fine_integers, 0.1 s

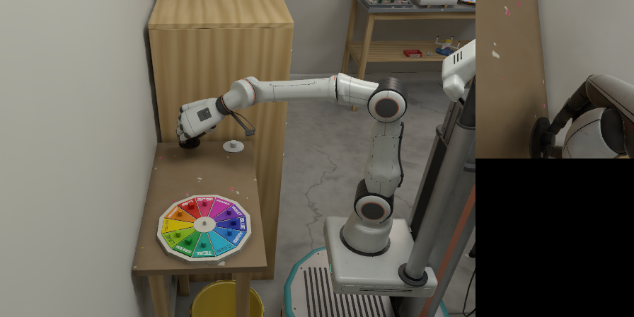R 676 -178 66, 36 -55 -75, 84 55 1, 6, tips 22 47 176, 22 86 178, 9 62 98, -14 57 87, -30 57 79. Camera 457 1069 881, 3 -81 -58, -100 -4 0
67643,-17837,6604,11820,21748,-4348,612,2157,4669,17644,2231,8618,17797,928,6204,9800,-1390,5744,8706,-2968,5682,7853

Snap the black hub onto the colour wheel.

67142,-15899,7734,11568,21924,-4156,0,2252,5797,17343,2375,7603,17498,928,6204,9400,-1390,5844,8306,-2968,5782,7553
